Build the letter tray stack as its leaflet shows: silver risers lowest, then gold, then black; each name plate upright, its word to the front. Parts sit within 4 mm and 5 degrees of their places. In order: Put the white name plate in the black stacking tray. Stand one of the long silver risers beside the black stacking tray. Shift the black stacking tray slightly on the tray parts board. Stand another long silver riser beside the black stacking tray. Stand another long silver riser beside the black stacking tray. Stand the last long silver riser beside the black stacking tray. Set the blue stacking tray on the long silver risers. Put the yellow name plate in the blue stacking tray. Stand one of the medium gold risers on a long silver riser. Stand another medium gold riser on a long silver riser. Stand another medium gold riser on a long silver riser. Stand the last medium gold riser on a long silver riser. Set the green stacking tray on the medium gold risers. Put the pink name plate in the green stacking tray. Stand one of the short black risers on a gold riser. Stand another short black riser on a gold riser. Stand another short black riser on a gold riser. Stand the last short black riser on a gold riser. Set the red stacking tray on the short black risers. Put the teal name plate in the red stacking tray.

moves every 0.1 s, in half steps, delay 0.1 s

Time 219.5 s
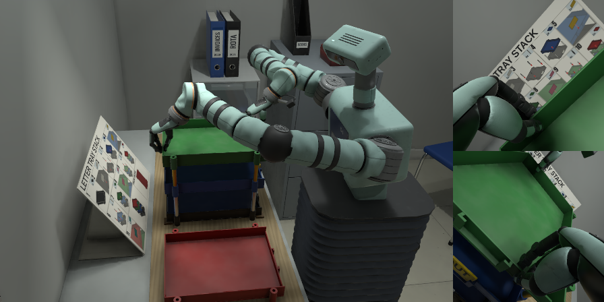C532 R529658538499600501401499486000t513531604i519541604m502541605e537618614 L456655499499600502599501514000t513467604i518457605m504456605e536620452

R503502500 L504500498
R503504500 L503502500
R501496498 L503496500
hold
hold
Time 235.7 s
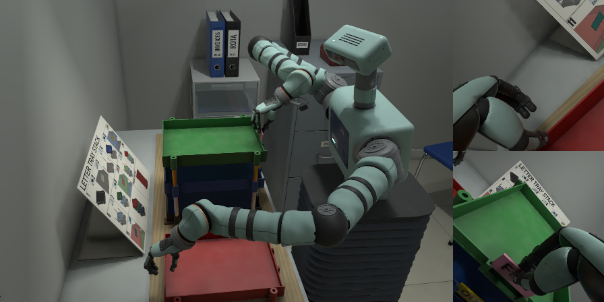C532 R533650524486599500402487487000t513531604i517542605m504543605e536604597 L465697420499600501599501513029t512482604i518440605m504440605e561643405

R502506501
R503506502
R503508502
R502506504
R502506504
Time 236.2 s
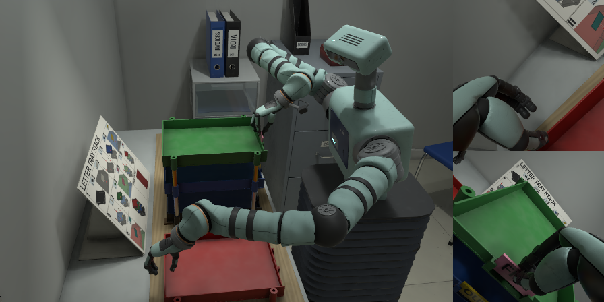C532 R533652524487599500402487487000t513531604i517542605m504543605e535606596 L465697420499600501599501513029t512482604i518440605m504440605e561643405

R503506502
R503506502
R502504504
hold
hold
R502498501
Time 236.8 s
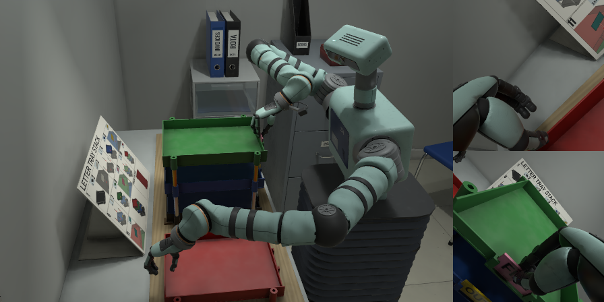C532 R533654524486599500402486487000t513532604i517542605m504543605e534607596 L466697420499600501599501513029t512482604i518440605m504440605e561643405

hold
hold
hold
hold
hold
hold
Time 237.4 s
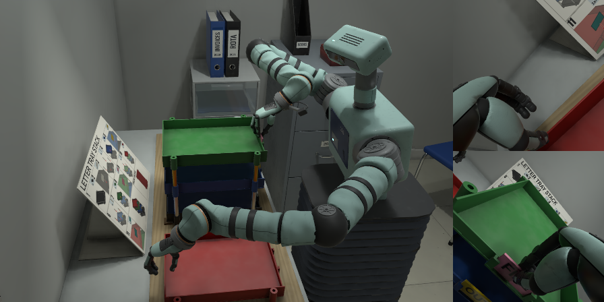C532 R533654524487599500402487487000t513531604i517542605m504543605e534607596 L465697420499600501599501513029t512482604i518440605m504440605e561643405

hold
Rt501510497
Rt500505499i500496499m500498499
Rt500499500i500501500m500501500
hold
Rt500498500i500502500m500502500
Rt500498500i500502500m500502500
Rt500497500i500504500m500504500
Rt500491500i500513500m500511500
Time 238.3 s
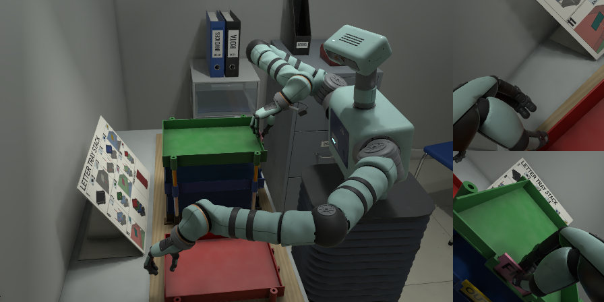C532 R533654524487599500402487487003t513529604i517544606m504545605e534607596 L465697420499600501599501513029t512482604i518440605m504440605e561643405

Rt500486500i500515500m500514500
Rt500488500i501515500m500513500
Rt500494500m500509500
hold
Ri500501500m499502500
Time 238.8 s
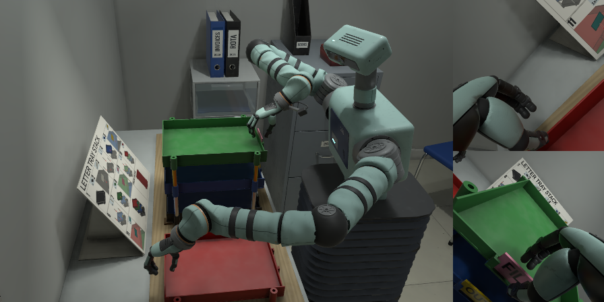C532 R533654524487599500402487487032t513516604i517561606m504560605e534607596 L465697420499600501599501513029t512482604i518440605m504440605e561643405

hold
hold
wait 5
R503490502
R503478502
R502466501
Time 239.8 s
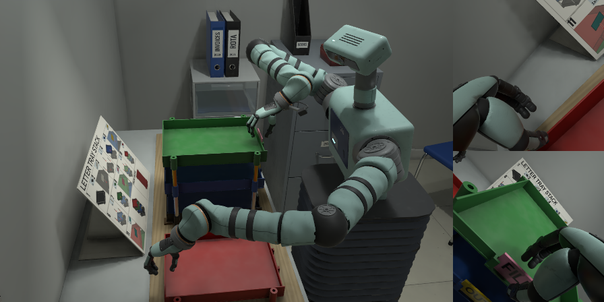C532 R533653524487599500402487487034t513516604i518562605m503562605e535606596 L465697420499600501599501513029t512482604i518440605m504440605e561643405

R500456503
R488454511500498500500
R474460523501494498500
R453476539500492497500e495554555
R438490553501490496500
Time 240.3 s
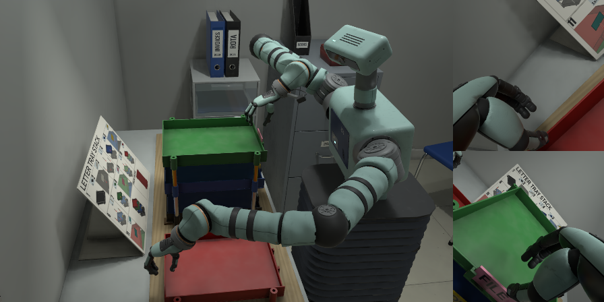C532 R529642527488599500402488484034t513516604i518562605m503562605e537608605 L466697420499600501599501513029t512482604i518440605m504440605e561643405

R429498561501488496500
R426500564501486496500
R427500562501486496500
R427498560501486496500e509572540
R424498560502486497500e506566528
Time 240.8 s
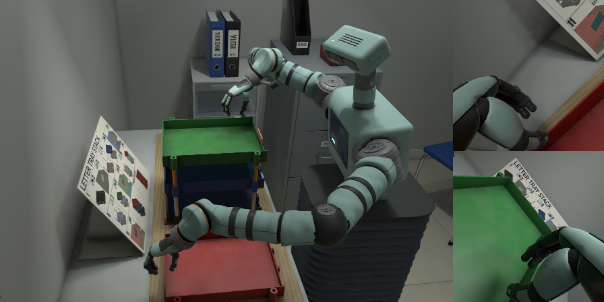C532 R508642543493600499404493472034t513516604i517562605m503562605e539628621 L465697420499600501599501513029t512482604i518440605m504440605e561643405

R424498560502486497500
R424498560501486496500
R427498557500486497500
R429508554501486498500
R433520549502488497500
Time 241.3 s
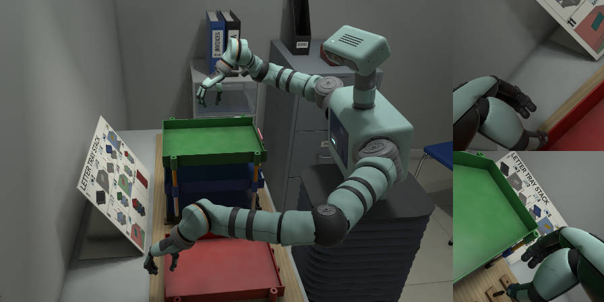C532 R487642560499600499409498459034t513516604i517562605m503562605e540638625 L465697420499600501599501513029t512482604i518440605m504440605e561643404

R443546534501492498500e491548485
R454570519502496501500e494560485
R464582513e500562490
R473586509e505560491
R475586506e506558489
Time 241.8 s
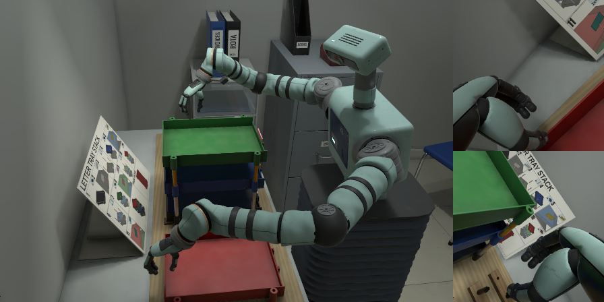C532 R472660568500600500411500454034t513516604i517562605m503562605e540653623 L465697420499600501599500513029t512482604i518440605m504440605e561643405

R475584506e506554487
R478588505e507554485
R479588507e508552486
R486584504
R496576502
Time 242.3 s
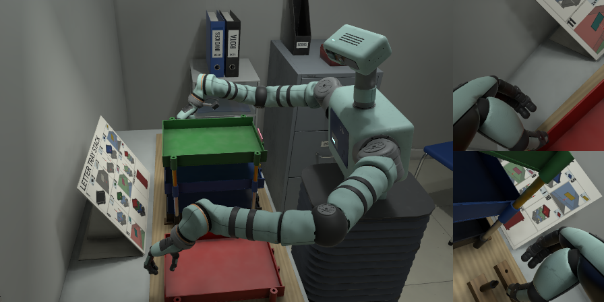C532 R466685569500600500411500454034t513516604i517562605m503562605e543667620 L465697420499600501599500513029t512482604i518440605m504440605e561643405

R502564501
R502554501
R503544500
R503536500
R502524501
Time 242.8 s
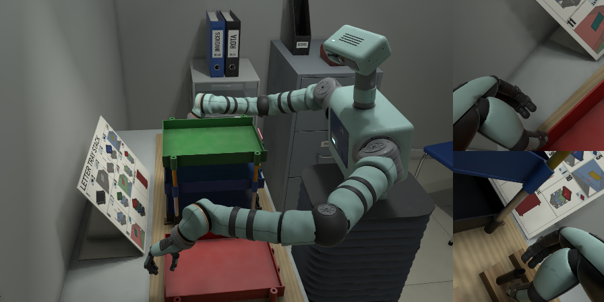C532 R465701569500600500411500454034t513516604i517562605m503562605e546675619 L465697420499600501599501513029t512482604i518440605m504440605e561643405

R502512501
R503504500
hold
hold
hold
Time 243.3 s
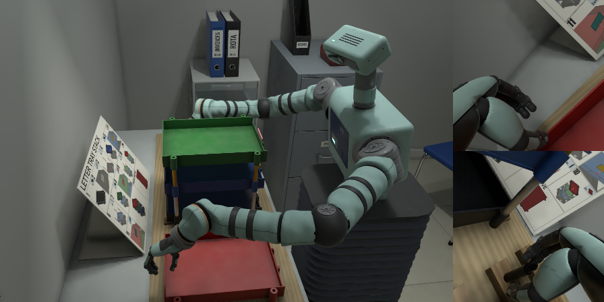C532 R465705569500600500411500454034t513516604i517562605m503562605e547676619 L465697420499600501599501513029t512482604i518440605m504440605e561643405

hold
hold
R503496500
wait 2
R503500500t500503500i500497500m500497500
R503502500t500505500i500494500m500495500
R503502500t500505500m500495500
R503502500t500504500i500494500m500494500
Rt500504500i500494500m500494500
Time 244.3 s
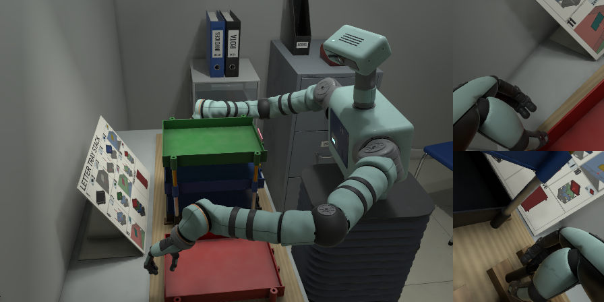C532 R465705569500600500411500454024t513520604i517557606m503558605e547676618 L465697420499600501599501513029t512482604i518440605m504440605e561643405

Rt500504500i500494500m500494500
Rt500504500i500494500m500494500
R503496500t500504500i500495500m500494500
Rt500504500
Rt500504500
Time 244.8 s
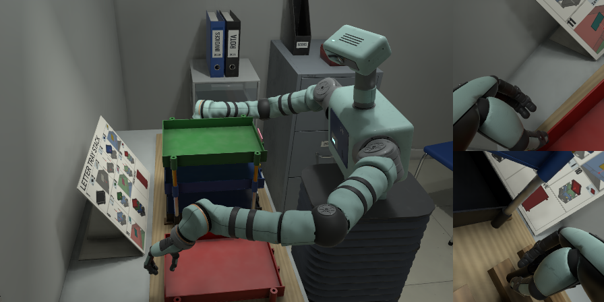C532 R465706569500600500411500454011t513526604i517549606m503549606e547676618 L465697420499600501599501513029t512482604i518440605m504440605e561643405

Rt500505500
Rt500502499i500496499m500498499
Rt500506498i500493498m500497499
Rt500506497m501496498
Rt500508498i500493498
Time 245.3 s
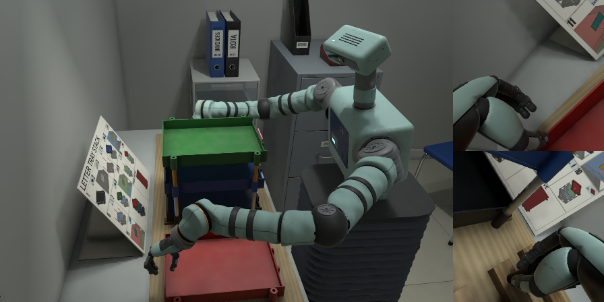C532 R465706569500600500411500454007t513527605i518547606m503547605e547676618 L465697420499600501599501513029t512482604i518440605m504440605e561643405

Rt501508498
Rt501509498m500497499
Ri499495498
hold
hold
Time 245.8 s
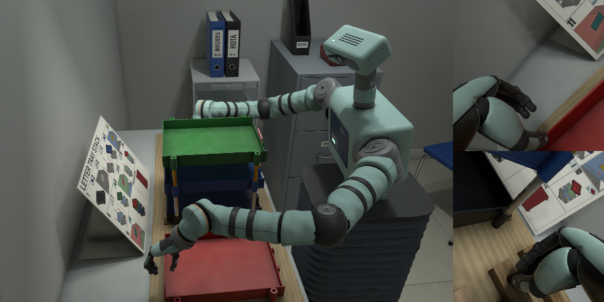C532 R465706569500600500411500454006t513528604i518546606m504546605e547676618 L465697420499600501599501513029t512482604i518440605m504440605e561643405

R504492501
R504486501
R502478501
R500468503
R502456501
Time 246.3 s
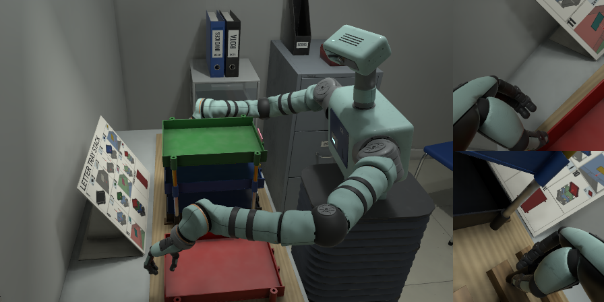C532 R465703569500600500411500454006t513528604i518546606m503546605e546674619 L465697420499600501599501513029t512482604i518440605m504440605e561643405

R503446502
R503436502
R503426500
R501416498
R501410498
